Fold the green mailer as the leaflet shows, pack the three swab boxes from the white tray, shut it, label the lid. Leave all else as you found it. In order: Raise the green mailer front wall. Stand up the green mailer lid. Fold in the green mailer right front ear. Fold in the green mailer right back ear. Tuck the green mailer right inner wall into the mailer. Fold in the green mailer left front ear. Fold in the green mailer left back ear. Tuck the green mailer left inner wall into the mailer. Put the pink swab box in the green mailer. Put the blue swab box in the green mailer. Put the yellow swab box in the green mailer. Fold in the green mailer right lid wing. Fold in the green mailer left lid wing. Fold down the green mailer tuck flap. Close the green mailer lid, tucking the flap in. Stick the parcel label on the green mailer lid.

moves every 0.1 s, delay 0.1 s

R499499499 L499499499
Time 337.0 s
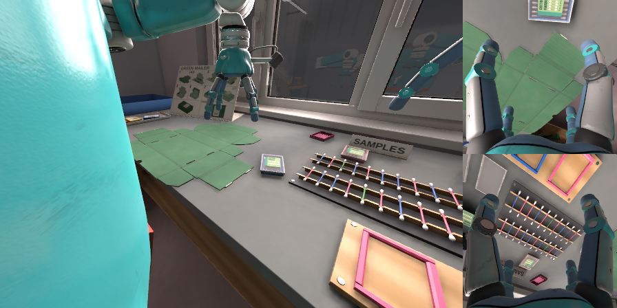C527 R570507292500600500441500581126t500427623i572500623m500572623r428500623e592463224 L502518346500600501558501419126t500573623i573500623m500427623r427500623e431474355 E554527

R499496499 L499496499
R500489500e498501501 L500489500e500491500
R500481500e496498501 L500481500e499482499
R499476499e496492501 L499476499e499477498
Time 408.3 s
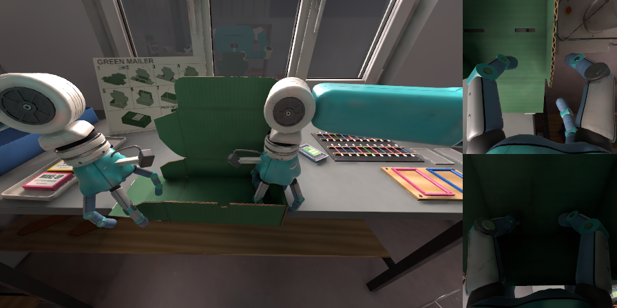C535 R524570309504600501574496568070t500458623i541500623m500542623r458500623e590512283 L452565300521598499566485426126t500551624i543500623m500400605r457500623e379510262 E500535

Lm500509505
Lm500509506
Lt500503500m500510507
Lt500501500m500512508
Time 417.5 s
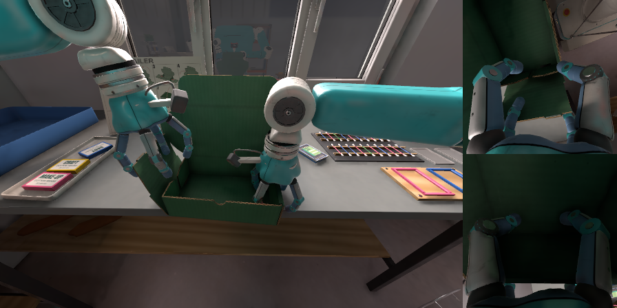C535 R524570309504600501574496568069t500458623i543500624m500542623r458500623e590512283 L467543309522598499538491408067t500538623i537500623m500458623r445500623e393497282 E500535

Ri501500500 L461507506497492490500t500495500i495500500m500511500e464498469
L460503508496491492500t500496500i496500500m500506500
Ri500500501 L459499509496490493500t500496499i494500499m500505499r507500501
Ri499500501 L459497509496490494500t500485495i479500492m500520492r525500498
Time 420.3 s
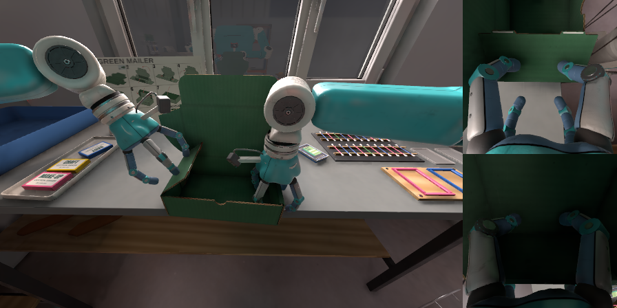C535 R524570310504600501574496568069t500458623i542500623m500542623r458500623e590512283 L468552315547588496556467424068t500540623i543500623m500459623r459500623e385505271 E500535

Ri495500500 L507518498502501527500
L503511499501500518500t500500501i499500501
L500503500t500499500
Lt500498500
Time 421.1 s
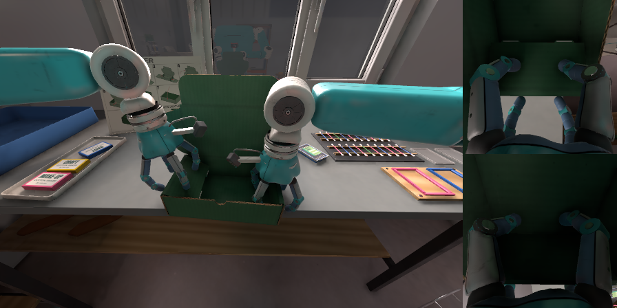C535 R524570310504600501574496568069t500459623i542500623m500542623r458500623e590512283 L470559315517599499563489423067t500541623i542500623m500460623r460500623e397503281 E500535

Rt500500501 L501517499501500515500t500489500m500510500r511500500
L499513500501500510500t500495499i492500499m500509498r508500498
Ri494500500 L496507500500499503500
L495503500499500498500t500493498i490500498m500509498r509500498
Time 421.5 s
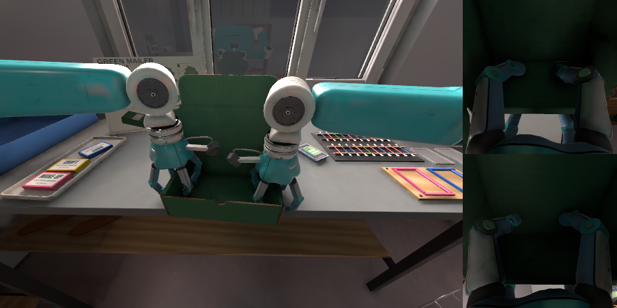C535 R524570310504600501574496568069t500459623i542500623m500542623r458500623e590512283 L470565315499600501564501423050t500533623i534500623m500470623r470500622e405504285 E500535

L494500500499500496500
L494499500500500496500t500492499i490500498m500508499r507500499
L495499500t500492498i489500497m500507498r506500498
L496499500500500499500t500491498i488500497m500507498r507500498
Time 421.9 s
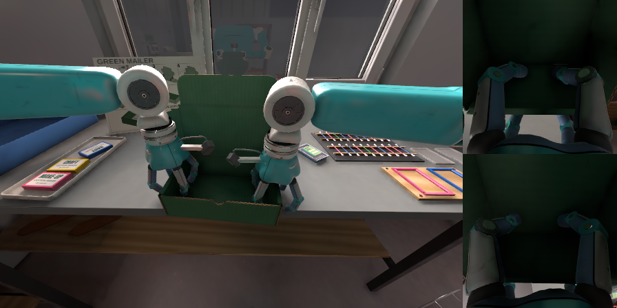C535 R524570309504600500574497568069t500458623i539500623m500542623r458500623e590512283 L469565315505600500564497423038t500529622i531500622m500478621r478500621e402504283 E500535

Ri498500500 L498497501t500490497i487500496m500507497r507500497
Ri500500501 L498494501t500490497i486500496m500507497r508500497
Ri501500500 Lt500491497i486500495m500509496r509500496
Ri503500500 L499496500t500491497i485500495m500511496r511500496
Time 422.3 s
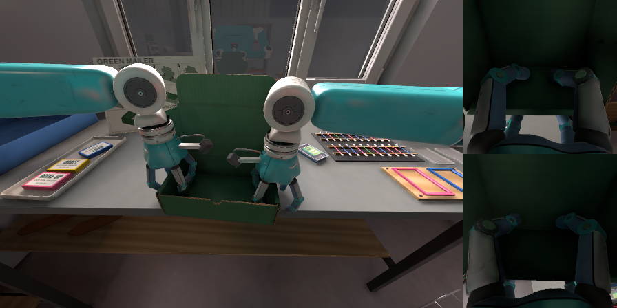C535 R524570309504600500574497568069t500458623i537500623m500542623r458500623e590512283 L468564315505600500564497423031t500525622i527500622m500480620r480500620e401504283 E500535

Lt500490497i484500494m500512495r512500495
Rt500499500i504500501 Lt500489496i483500493m500513494r513500494
Ri505500501 Li482500492m500514493r514500493
Ri506500501 Lt500488495i481500492m500515492r515500492
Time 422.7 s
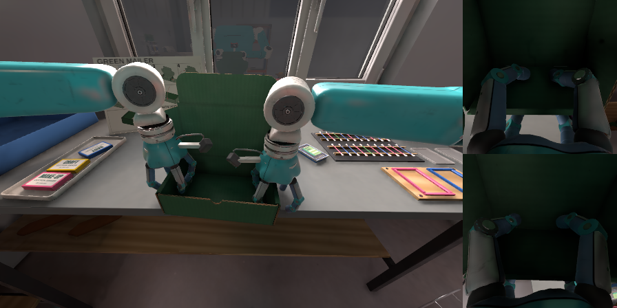C535 R524570309504600499574497568070t500458623i538500622m500542623r458500623e590512283 L468564315505600500564497423030t500524622i526500622m500481620r481500620e401504283 E500535

L500497500t500487494i479500491m500516491r516499491
Ri507500501 L500496500t500486494i478499490m500517491r517499491
Ri508500501 L500496500i477499490m500518490r519499490
L500496500t500486494i478499489m499519489r520499489
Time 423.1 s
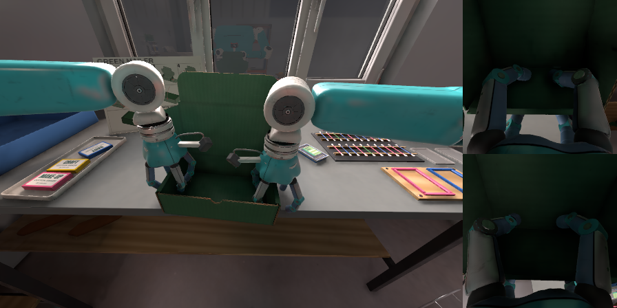C535 R524570309504600500574497568070t500458623i538500622m500542623r458500623e590512283 L468564315505600500564497423027t500522621i524500621m500482620r481500620e401504283 E500535

Ri509500501 Li480499490m499520488r520499488
Ri509500502 Lt500489494i481499490m499519488r520499488
Ri510500502 Lt500490495i483499492m499518489r518499489
Lt500490494i484500490m500514491r514500491
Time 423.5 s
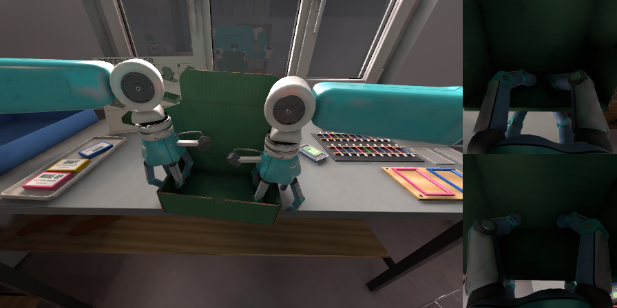C535 R524570309504600500574497568070t500458623i539500622m500542623r458500623e590512283 L468563316504600500564497423013t500515619i515500618m500489617r488500617e401503283 E500535

R501502499i511500501 L503499499i483500490m500515490r515500490
R501497499 L503501499t500490494i482500489m500516489r516500489
R501493502i512500501 L503502501i481500488m500517488r517500488
R500493511500498499500i508500501 L502501507500498499500t500489493i480500487m500518488r518500488
R500496519500497500500t500501500i497500500 L500500512500496500500t500491495i484500490m500515491r515500491
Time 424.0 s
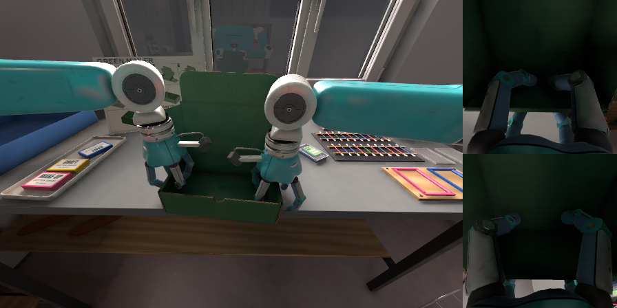C535 R525569309505600500574497568070t500458623i548500624m500542623r458500623e590511283 L468564316505600500564497423013t500515618i515500618m500489617r489500617e401504283 E500535

R500498522500497500500i493500499 L500500515500496500500e507496505
R501499522500497500500i492500499 L500500515500497500500m500515490
R500499521500496500500 L499499515500497500500
R500500518500496500500 L499500513501497499500
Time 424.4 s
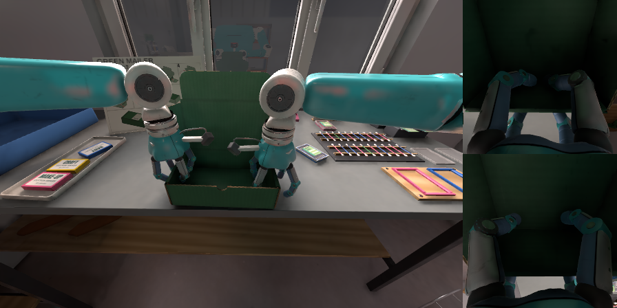C535 R525568319505600500570497571070t500458623i544500623m500542623r458500623e586509286 L468565322504600500568497427013t500515618i515500618m500489617r489500617e404503285 E500535

R500504511 L500503507501498499500
R500507503 L500505501t500494497i489500494m500510494r510500494
Lt500499499i497500499m500503499r502500499
R501502498 Lt500501500i501500500m500499500r499500500
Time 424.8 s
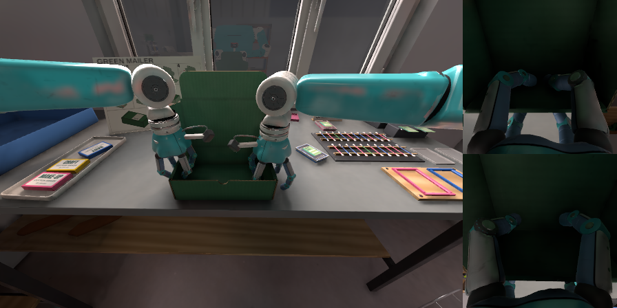C535 R525570324505600500568497573070t500458623i542500623m500542623r458500623e584508287 L468566326505600500570497429013t500515618i515500618m500489617r489500617e406503285 E500535

Lt500502500i502500500m500497500r497500500
Lt500503500i503500500m500496500r496500500
Ri500500501 Li503500501m500496501
Lt500503501i503500501r497500501
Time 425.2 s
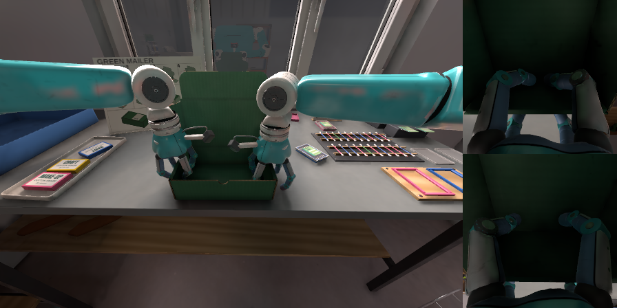C535 R525570324505600500568497573069t500458623i542500623m500542623r458500623e584508287 L468566326505600500570497429018t500517619i517500618m500487617r487500617e406503285 E500535

Lt500502500
Li501500500r499500500
Lt500501500i501500500m500497501r497500501
L500495499t500508502i509500502m500488503r488500503
L500482500t500518504i519500504m500478505r478500505
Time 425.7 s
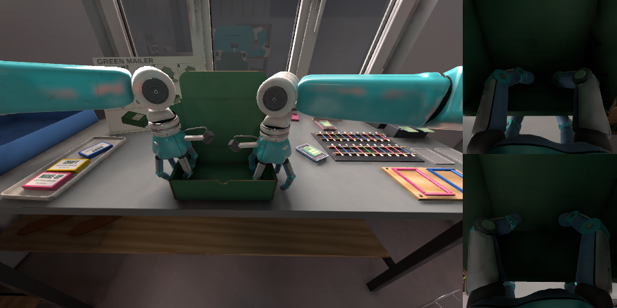C535 R525570324504600500568497573069t500458623i542500623m500542623r458500623e584508287 L468566326505600500570497429024t500521619i520500619m500483618r483500618e406503285 E500535

L500470500t500518503i519500503m500479504r479500504
L498466499500500501500t500513502i514500502m500484502r485500502
L494470497500500502500t500506501r492500501
L488476495500500503500i504500500
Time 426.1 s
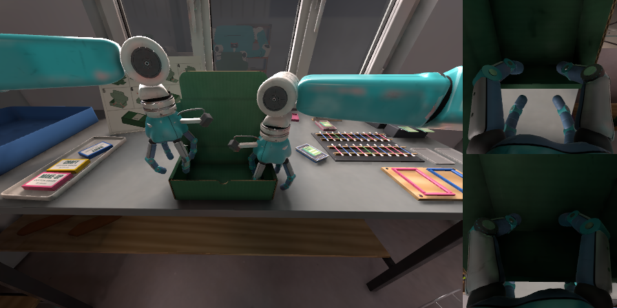C535 R525570324504600500568497573069t500458623i542500623m500542623r458500623e584508287 L467555325504600501570498429065t500539623i539500623m500461623r462500623e404499287 E500535

L484486495500500504500t500502500i502500500r497500500
L487499497t500501500
L492509498499500501500r499500500
Ri501500501 L496512499
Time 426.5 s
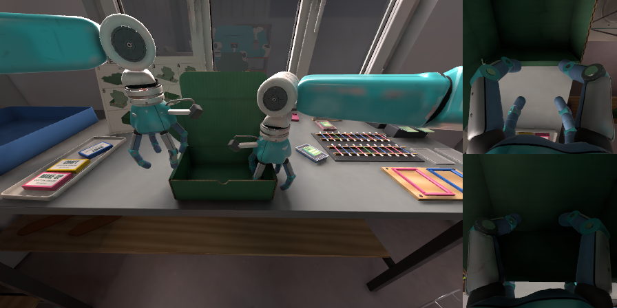C535 R525570324504600500568497573069t500458623i542500623m500542623r458500623e584508287 L462551324500600501570500429069t500541623i541500623m500459623r458500623e400496286 E500535

L499511499
L499513499
Ri500500501 L499516499i502500501
Le502503500
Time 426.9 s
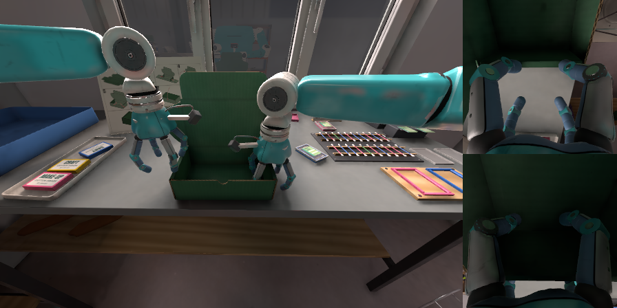C535 R525570325505600501568496573069t500458623i543500623m500542623r458500623e584508287 L461554324502600501570499428069t500542622i540500622m500459623r458500623e399497286 E500535

hold
Li503500502
Ri499500501
R500497499 L498510498t500500502i503500503
R500480499 L496494496
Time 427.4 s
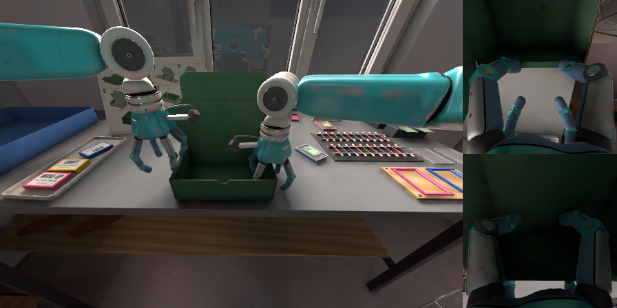C535 R525570325504600501568496573069t500458623i542500624m500542623r458500623e584508288 L461554325503600501570498428069t500542622i540500622m500459623r458500623e399496286 E500535

R500462500i499500500e506482508 L488483493t500507502i511500503m500493500r494500500
R501454498i500500499 L468484487t500515500i517500500m500485500r486500500
R503456495t500494500i506500499m500506500r494500500 L448492480501501501500t500522499i521500499m500477500r478500500
R509461491t500486500i514500499m500514500r486500500 L439498478t500523499i523500498m500474500r474500500
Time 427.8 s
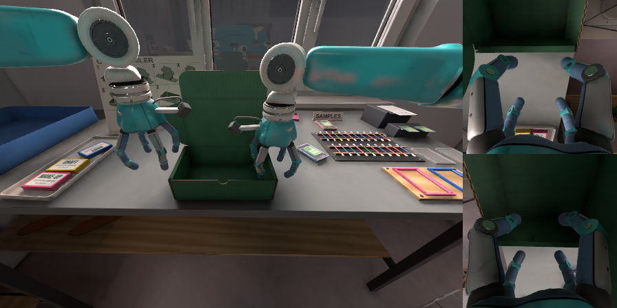C535 R525557324505600500568497573069t500458623i542500624m500542623r458500623e586502289 L454549321500600500570500429081t500548624i550500625m500454623r454500623e392494283 E500535

R518469484500501501500 L440499479500501501500t500515500
R532480472 L441499479500502501500t500508499i509500499
R542488463500502502500e552490482 L440499478t500504500
R545492459500502502500e556485477 L440499478500501500500t500502499
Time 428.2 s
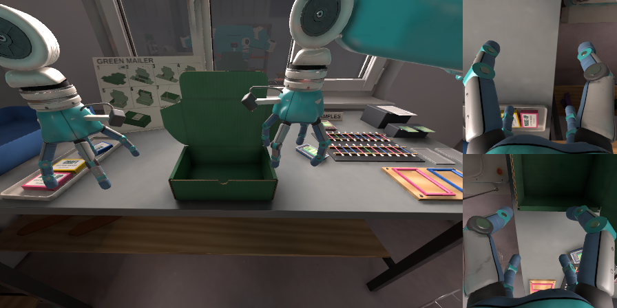C535 R533544317504600500569497573095t500445623i554500623m500554623r446500623e597499288 L428549312500600501568501427126t500570624i572500623m500428623r428500623e371488266 E500535

R546492459499501502500e552488471 L440499479
R546492460499501502500 L440499479500501500500
R540492464 L439499478
R522495479500501500500 L440499479500501500500
